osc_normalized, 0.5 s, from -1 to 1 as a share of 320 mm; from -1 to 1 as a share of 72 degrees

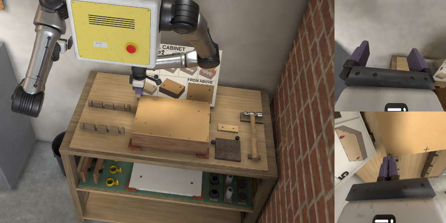R 208 -42 150, 0 0 -100, -100 -1 0, 2. L 249 342 392, 97 5 -22, 3 -100 -8, 94. Base. Camera -1106 -267 1416, 69 4 -73, 11 -99 5

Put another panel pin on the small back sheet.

[0.002, 0.007, 0.012, 0.000, 0.000, 0.000, 1.00, 0.000, 0.000, 0.000, 0.000, 0.000, 0.000, -1.00, 0.000, 0.000, 0.000]
